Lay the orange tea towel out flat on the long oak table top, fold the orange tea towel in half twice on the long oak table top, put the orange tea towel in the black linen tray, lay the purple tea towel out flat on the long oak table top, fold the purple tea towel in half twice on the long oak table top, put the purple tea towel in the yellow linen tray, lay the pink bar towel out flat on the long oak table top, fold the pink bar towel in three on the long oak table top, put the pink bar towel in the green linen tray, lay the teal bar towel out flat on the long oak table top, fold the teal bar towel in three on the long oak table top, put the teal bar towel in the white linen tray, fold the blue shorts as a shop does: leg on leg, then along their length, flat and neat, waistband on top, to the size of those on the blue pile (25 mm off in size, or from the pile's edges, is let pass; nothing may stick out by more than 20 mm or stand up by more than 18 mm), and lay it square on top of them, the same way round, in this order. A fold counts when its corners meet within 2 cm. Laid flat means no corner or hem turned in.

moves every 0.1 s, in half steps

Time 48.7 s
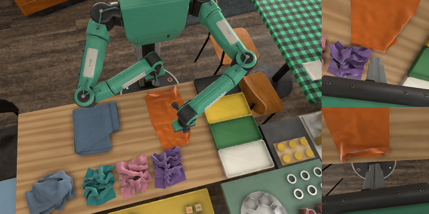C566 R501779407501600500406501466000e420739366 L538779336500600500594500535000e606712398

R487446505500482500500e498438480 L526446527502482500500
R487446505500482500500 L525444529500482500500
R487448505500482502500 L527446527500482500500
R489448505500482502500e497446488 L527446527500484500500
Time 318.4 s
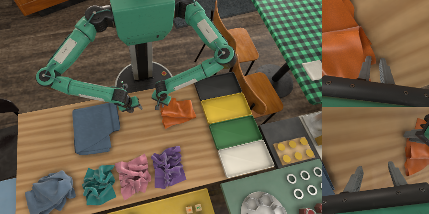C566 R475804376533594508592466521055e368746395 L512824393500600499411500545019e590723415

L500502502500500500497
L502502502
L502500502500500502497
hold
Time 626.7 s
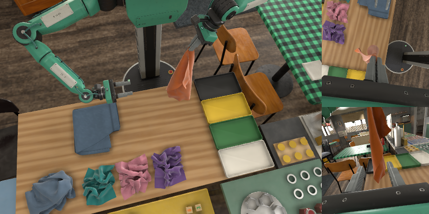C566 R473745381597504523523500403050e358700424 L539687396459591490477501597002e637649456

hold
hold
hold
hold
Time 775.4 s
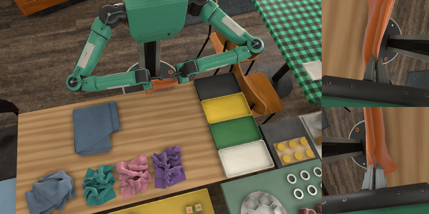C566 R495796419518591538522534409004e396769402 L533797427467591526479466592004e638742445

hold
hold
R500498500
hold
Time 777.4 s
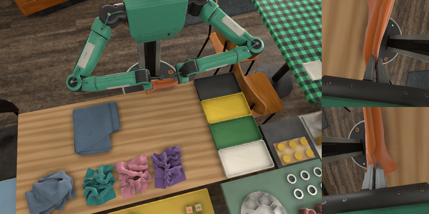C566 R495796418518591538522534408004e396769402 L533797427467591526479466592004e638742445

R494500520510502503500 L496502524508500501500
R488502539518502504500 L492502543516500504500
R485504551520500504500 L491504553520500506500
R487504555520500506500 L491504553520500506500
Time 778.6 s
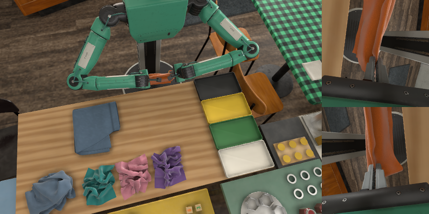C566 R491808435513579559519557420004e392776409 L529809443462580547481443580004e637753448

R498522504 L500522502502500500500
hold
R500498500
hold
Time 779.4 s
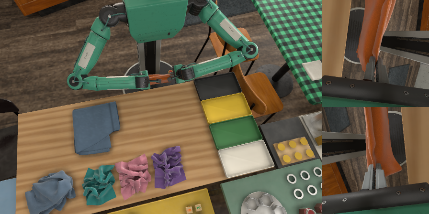C566 R491810435513579560519557420004e392777410 L529811443462579548481443580004e636755449

hold
hold
hold
hold
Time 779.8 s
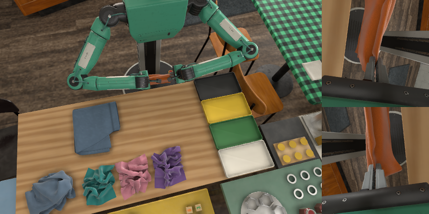C566 R491810435513579560519557420004e392777410 L529811443462579548481443580004e636755449

hold
hold
hold
hold
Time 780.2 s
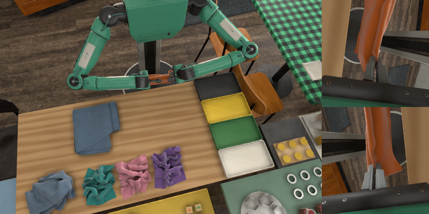C566 R491810435513579560519557420004e392777410 L529811443462579548481443580004e636755449

hold
hold
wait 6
R503500490502500502500 L503500490
R506504478 L506502478502500500500
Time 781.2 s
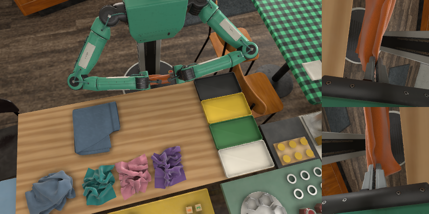C566 R492810433512579560518558421004e393777410 L529811442462579548481443580004e636755448

R507504473502500500500 L507504473504500500500
R507504473502500500500 L507504473
R507504473502500500500 L507502475502500500500
R507504475502500500500 L507502475502500502500
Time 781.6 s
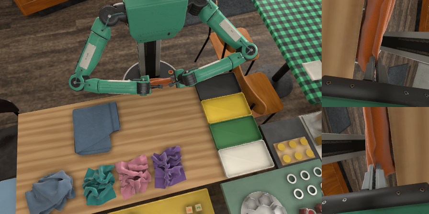C566 R493811427512578562518559422004e395777409 L531812436462578550481441578004e635755447

R507502475504500500500 L507502475502500502500
R507502475 L507504475504500500500
R507504473502500500500 L507504475
R505504472502500502500 L507502475502500500500
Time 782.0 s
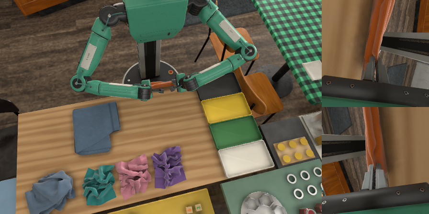C566 R495812421512576564518561423004e397777407 L532813430461576552482439577004e634755446

R505504474502500502500 L507500475502500500500
R506504477502500500500 L507502475
R506502478504500500500 L506502477504500500500
R504502478 L506502478
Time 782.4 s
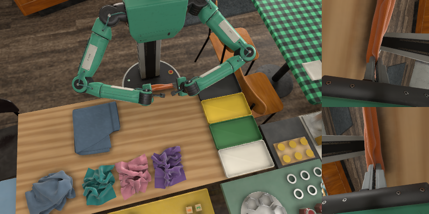C566 R496813415511575565518563425004e400777405 L534813424461575553482437575004e632756444

R506502477502500500500 L506502478502500500500e491496487
R506502477502500500500 L506502478502500500500
R506502478502500502500 L506502477504500500500
R504502478502500502500 L506502478
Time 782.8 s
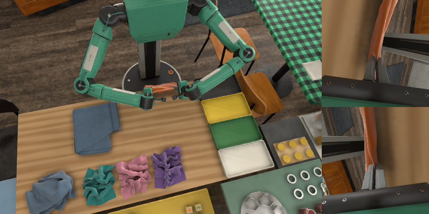C566 R497814410511574567517565426004e403777404 L535814419461574555482435574004e631755442

R504502478504500500500 L506502478502500502500
R504502476 L506502477502500502500
R504504478502500500500 L506504477504500500500
R504504478502500502500 L506504477
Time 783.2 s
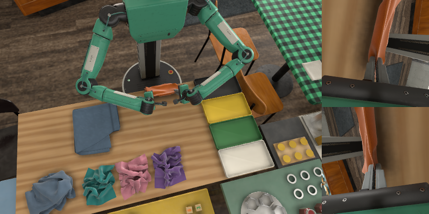C566 R498815405511572568517566427004e405777402 L536815413460572556483433573004e629756441

R504502476504500502500 L504504476502500500500
R507502475 L507506475502502500500
R507506475502500500500 L507506475502502500500
R506508477502500500500 L504506476502500500500
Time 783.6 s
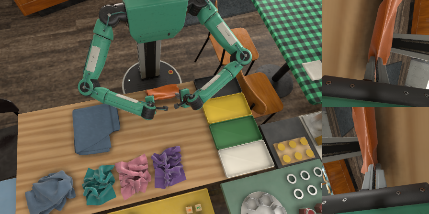C566 R500816399510571570517568429004e409777400 L537817407460571558484432572004e626757438

R506506477502500500500 L506504477502500500500
R509504475502500500500 L507504475504500500500
R509504473502500500500e522486484 L507506473
R507506475502500502500e520476478 L507508475502500500500
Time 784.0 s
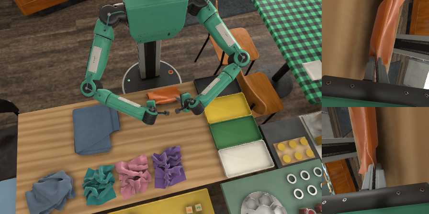C566 R501818393510569571517570430004e413776398 L539818401460570560484431570004e623757436

R505504474502500502500e520480482 L507506475502500500500
R505504474502500500500 L505504474502500500500
R505504474 L507504475
R507504475 L506504477
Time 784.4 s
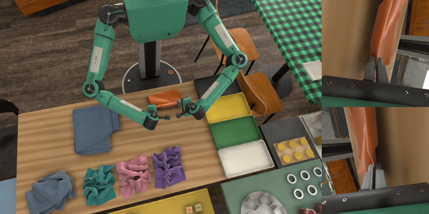C566 R502819387509568572517571431004e417773395 L540820396460569560484430569004e619758433

R507504475 L507504475
R504504476 L506504477
R503502486 L505502486
hold
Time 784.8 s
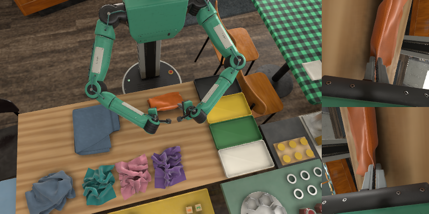C566 R503820383509568572516571431004e420772394 L541821391460569560484430569004e616758431

hold
L500498502
hold
L500498502
R500498500500500500515 L500498502500500500515
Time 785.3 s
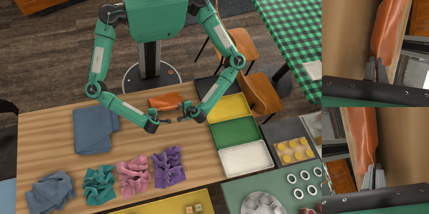C566 R503820383509569572516570431004e420772394 L541821391460569560484430569004e616758431

R500496500500500500514 L502496500500500500514
R500494498 L502494498
R500494498 L500494498
R500494498 L500494498
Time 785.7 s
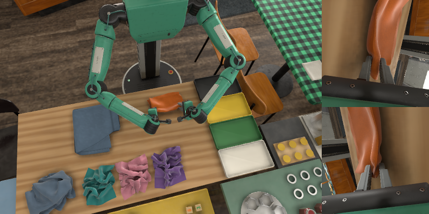C566 R503820382509569572516571431018e421772394 L541820391460569560484430569018e616758431

hold
hold
hold
R502498496 L500498496
R503496488 L501496490
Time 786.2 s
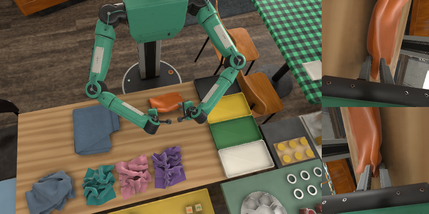C566 R504819382509569572516571431018e421772394 L542819390460569560484430569018e616757431

R504496484 L503496486
R503496486e515484487 L503498486
R503496488e516478485 L503498486
R504496484e515480487 L503496486
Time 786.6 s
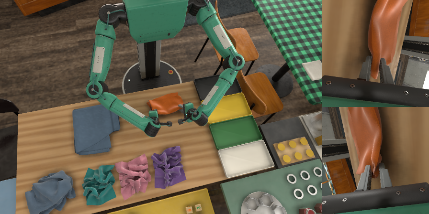C566 R504819378509568572516571431018e423769392 L542819387460569561484430569018e614757429

R506496482e519488490 L504496482
R506496478 L504496480498500500500
R504494478498500500500 L506494478
R504494478 L506492478
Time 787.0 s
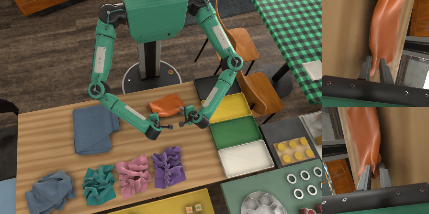C566 R506818373509569572517570431018e427766390 L543819382460569560484430570018e611756427

R504494478498500500500 L504492478498500500500
R506492480496500500500 L504492480496500500500
R505480488484500496500 L503482488484500496500
R505468494473500493500 L503468494475500493500
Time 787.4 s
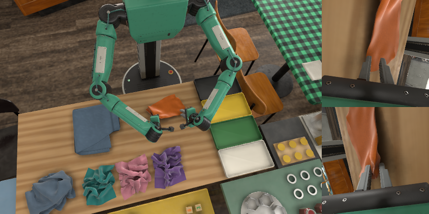C566 R507816369510572569517567428018e428764388 L544817378460572557483434573018e611754426

R500460500469500491500 L502460500469500493500
R500462500471500493500 L500462502471500493500e537462514
R500476500482500496500 L500476500480500496500
R500492500494500497500
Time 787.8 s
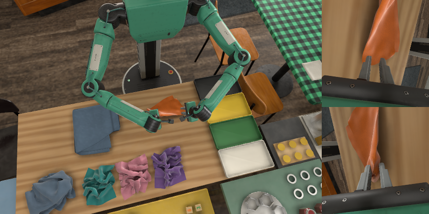C566 R507809369514584553520550416018e420760388 L545809377464584541481450585018e619747429

hold
hold
hold
R494492520486500499540 L496492520486500497540
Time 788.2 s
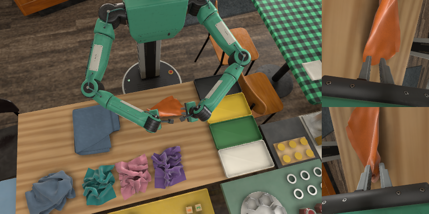C566 R507810368514584553520550416018e420760388 L545810377464584541481450585018e619747429

R490488535470500495540 L492488537471498491540
R488486545465500490540 L492486545465498490540
R488486545467500491540 L490488545467500493540
R490486541467500491538 L490488541467500493533
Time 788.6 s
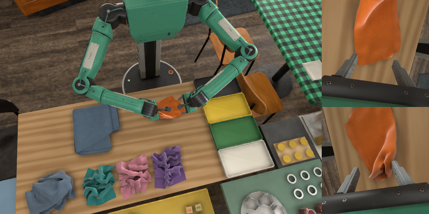C566 R505807376519593532522528407082e407758392 L543808385469593520478472593088e629743436

R492486539467500493500 L490488539467500493500
R490488543467500493500 L490486541467500493500
R490488541469500491500 L492486541469500493500
R493492525480500494500 L493488525480500496500
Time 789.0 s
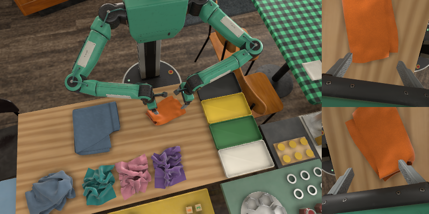C566 R503805385524597508523502403099e398757395 L541805394474597496477498597100e635740441

L497494510
L500500500
hold
hold
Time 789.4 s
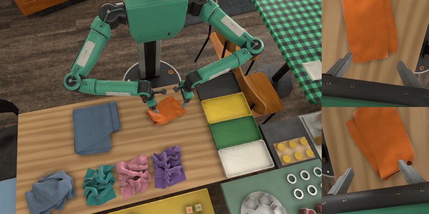C566 R503805385525597506523500403099e397757396 L541805394475597494477500597100e636739442

R500496504
hold
hold
hold
